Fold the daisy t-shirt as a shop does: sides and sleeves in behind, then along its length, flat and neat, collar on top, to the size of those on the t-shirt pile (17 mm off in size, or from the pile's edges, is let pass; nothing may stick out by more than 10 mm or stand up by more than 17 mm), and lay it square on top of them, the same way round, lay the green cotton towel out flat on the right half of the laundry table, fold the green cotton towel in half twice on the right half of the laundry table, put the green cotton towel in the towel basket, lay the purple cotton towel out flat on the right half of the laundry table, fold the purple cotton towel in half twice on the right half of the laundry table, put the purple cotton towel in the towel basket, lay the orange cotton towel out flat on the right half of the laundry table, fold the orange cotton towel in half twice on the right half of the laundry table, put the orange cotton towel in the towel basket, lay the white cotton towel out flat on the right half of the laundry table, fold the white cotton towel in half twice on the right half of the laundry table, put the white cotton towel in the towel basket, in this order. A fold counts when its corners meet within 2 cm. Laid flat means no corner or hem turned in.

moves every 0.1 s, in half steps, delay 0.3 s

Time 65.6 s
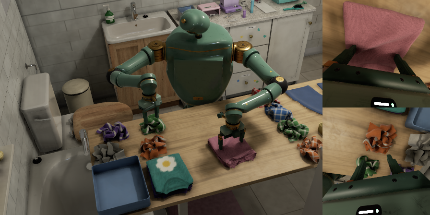C537 R467769576498600492424493436060e419735630 L565801554500600500592499538110e626739592

hold
hold
hold
L499504502500492500500
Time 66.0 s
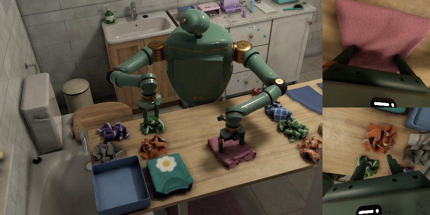C537 R467769576498600492424493436060e419735630 L565805554500600500593500538110e626742593

L497504505500484500500
L494502510500476500500
L493502512500472500500
L491502513500470500500
L490504515500468500500
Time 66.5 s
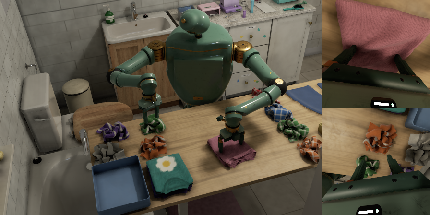C537 R467769576498600492424493436060e419735630 L565805554500600500591500542110e626742593

L490504515500468500500
L490504515500468500500
L490502515502468501500
L492502515502468501500
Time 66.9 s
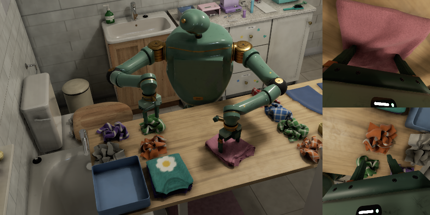C537 R467769576498600492424493436060e419735630 L563805557500600499579500561110e626741592

L494502514500468500500
L494502514500468500500
L495502512500474500500
L496502509500482500500
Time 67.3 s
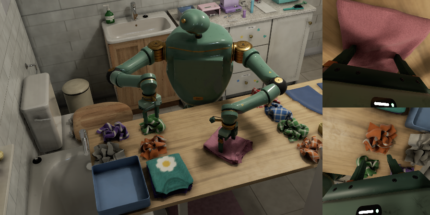C537 R467769576498600492424493436060e419735630 L561805560500600500561500579110e625740592

L498502507502490499500
hold
hold
L497502505500492500500e499492498
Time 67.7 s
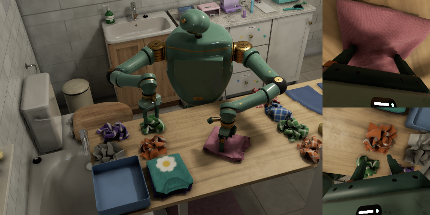C537 R467769576498600492424493436060e419735630 L560805561500600499548501588110e625739592

L494504510500482500500
L490502515500472500500
L487502520500464500500
L488502522501462502500
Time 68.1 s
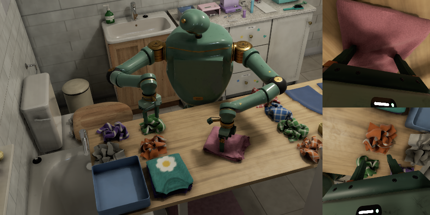C537 R467769576498600492424493436060e419735630 L560805562500600500545500589110e625738591

L489500522501462502500
L489502520502462499500
L489502520502462499500
L489502520500462500500
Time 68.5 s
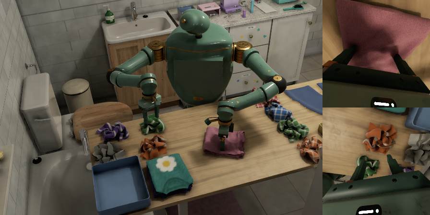C537 R467769576498600492424493436060e419735630 L557805565500600499523501597110e624737591

L487502520500460500500
L487502520500462500500
L489504520500462500500
L487504520502462501500
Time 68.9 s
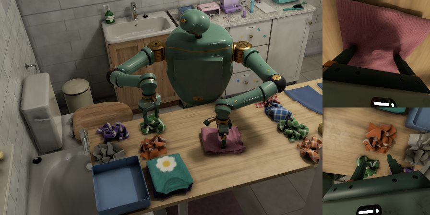C537 R466769576498600492424493436060e419735630 L555805569500600500495500600110e623735590

L487502520502462501500
L488502522500462500500
L488504524500462500500
L488504524500460500500
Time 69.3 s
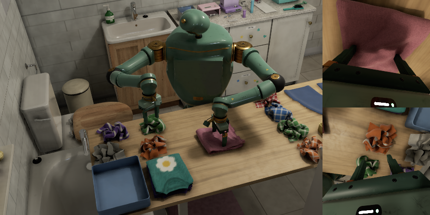C537 R467769576498600492424493436060e419735630 L553805573500600500468500595110e621733590

L489502520502460499500
L489502520502462499500
L487504520500462500500
L488502522500462500500
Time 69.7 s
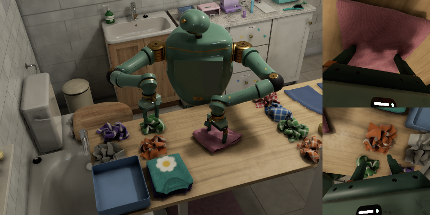C537 R467769576498600492424493436060e419735630 L550805577500600499443500582110e619732589

L489502522500462500500
L491502519501462502500
L490502517502462501500
L489502520502462499500
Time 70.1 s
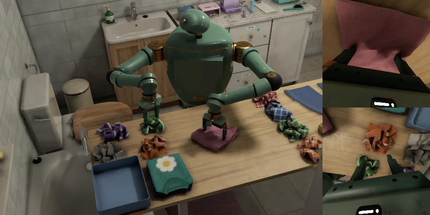C537 R467769576498600492424493436060e419735630 L547805581500600499423500563110e617729588

L488502522500462500500
L489504522500462500500
L489504522500460500500
L489502522502460499500
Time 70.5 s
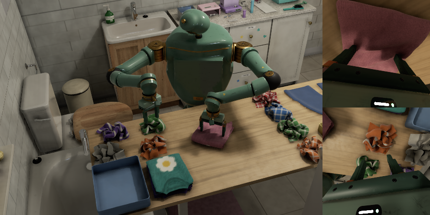C537 R467769576498600492424493436060e419735630 L545805584500600500408500540110e614728587

L491502519502462501500
L492502517501470502500
L493502512500480500500
L496502507502488499500
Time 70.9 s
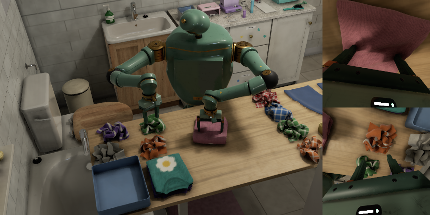C537 R467769576498600492424493436060e419735630 L543805588500600499401500513110e611725587

hold
hold
L501502502500500500500
L501492502
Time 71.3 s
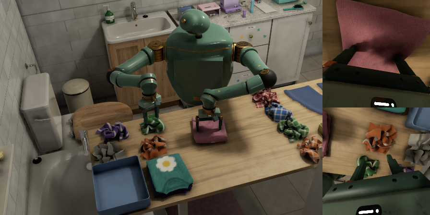C537 R467769576498600492424493436060e419735630 L542805591500600500400500497110e609724587

L502474501
L504458501
L504452501
L504460501
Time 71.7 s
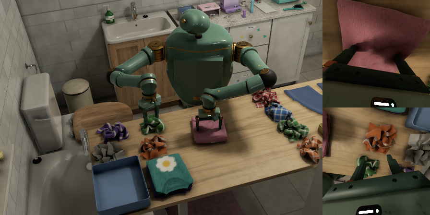C537 R467769576498600492424493436060e419735630 L542804591500600500400500497110e609724587

hold
hold
hold
hold
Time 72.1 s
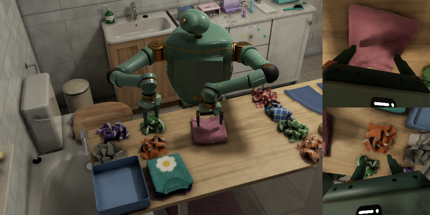C537 R467769576498600492424493436060e419735630 L543795591500600500400500496110e611717588

R512500499502494499492 L503494497499508502460
R526500497502488499500 L509488493499518504460
R542502494504484501500 L516482491500528506460
R552504492506480500500 L523480492500534506472
R556504491506478500500 L522480490500536506500
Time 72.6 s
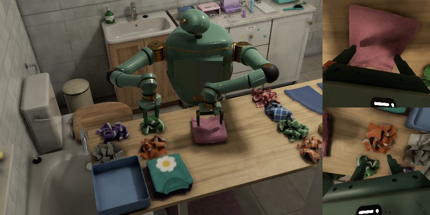C537 R467769576499600492425494435060e420735630 L543795590499600499400499499110e612717588

R556504491506476500500 L520484488500536506500
R552506494506476498500 L520486488500536506500
R550508494506478498500 L520486488500538506500
R548508495506478500500e544510473 L518486489500538506500
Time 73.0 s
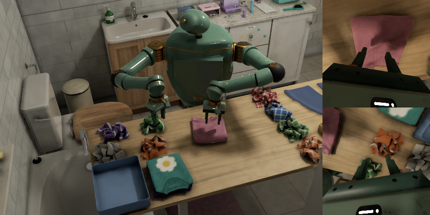C537 R478770574499600496435497424052e427735623 L547791588494600500403495522052e620718590

R550508492504478501500e545514475 L517488487500536508500
R548510493504478499500 L515490486500536508500
R548512493506476498500 L512494484500538506500
R546514493506476498500 L508496483498536507500
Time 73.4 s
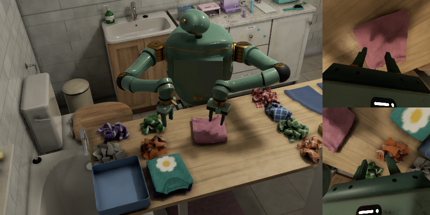C537 R488772572500600502449501414052e436736617 L551788585490599502413490548052e627721592

R548518493506478498500 L507498481497534511500
R550522494506478498500 L507500481497536511500
R553526496506478498500 L507502481495536512500
R553528496506478498500 L507506481495536512500
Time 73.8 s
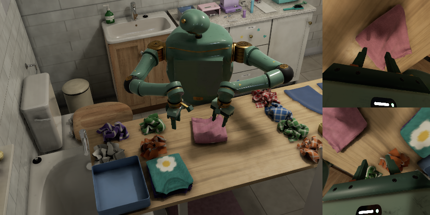C537 R499775570500600506464505407052e445738612 L553786582485599505430486570052e632724594

R551530496506478498500e556530493 L509508481496534514500
R549532497505478496500 L509510481496534514500
R549534499505478496500 L510512483495536512500
R545536498504478499500 L509514481495536512500
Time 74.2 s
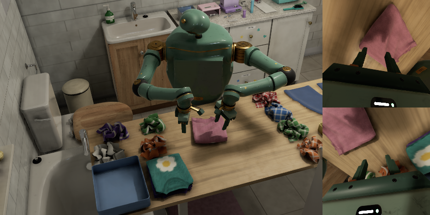C537 R510780569499599511480511403052e456742609 L555787578478597508452482586052e635729596

R543536496504480499500 L507516479495534512500
R534528497503484497500 L506516484496526509500
R523518500501488498500 L501512489498518507500
R511508501 L500506494
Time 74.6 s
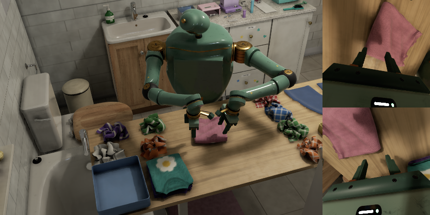C537 R520788568499599516497515401052e469748608 L557790573471595512478482596052e638734598

L500502500499502502500
hold
R501498502500500500500
hold
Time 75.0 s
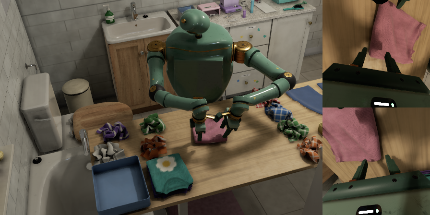C537 R525792567499598518506518402052e476751608 L557793570468594515494482598052e638738598

R501500502
R502506501 L500504500499502498500
R503514503500502500500 L499512498
R504524505 L499522496500502500500
R504532505500504500500 L499528496500504500500
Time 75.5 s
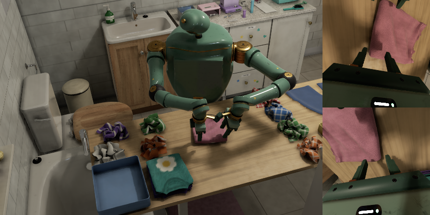C537 R526792567499598517506517402052e476751608 L557793570468593514494483598052e638738598

R504534505 L499530498500504500500
R505532505500504500500 L499530496500504500500
R505530505500504500500e509526510 L499530498
R503528503 L499528498500504500500
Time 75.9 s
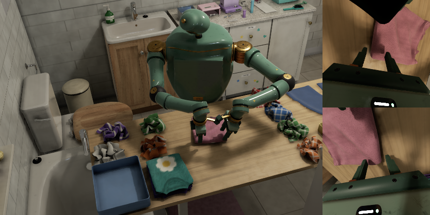C537 R526797568499598518504518402052e476754609 L557797570469594515496483598052e637740598

R501522502500502500500 L500522500
R501514502 L498514501
L500506500
R501502502
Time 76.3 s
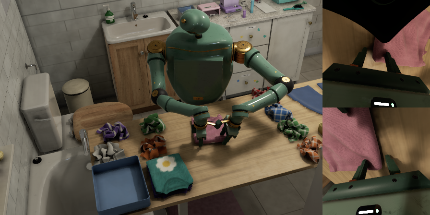C537 R527804568499598518502518402052e478759611 L557804569469594516498482598052e635744598

hold
hold
R502502506502500499496 L500502506502500499496
R503500510504500501500 L501500510504500499500
R501500512506500500500 L499500511504500499496
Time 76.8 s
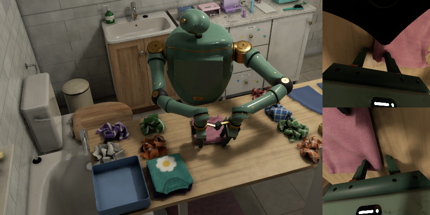C537 R527806568499598518501518402052e478760611 L557805569469594516499482598052e635745598

R499500513506500500496 L499500511504500501500
R499500513 L499500513506502500496
R499500513504500499496 L501500512506502500500
R499500513506500500500 L499500511504500501496
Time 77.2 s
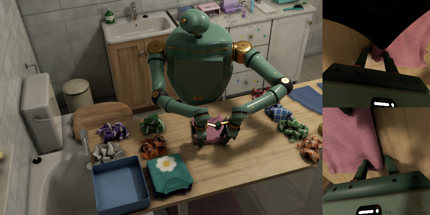C537 R528806570499598520501520402048e478760611 L557805570469594518499481598044e635745598

R499498511506500500496 L499500511504500499500
R499498511506500500500 L499500513506500498496
R498498509504500501496 L499500513506500500500
L500500508504500501496
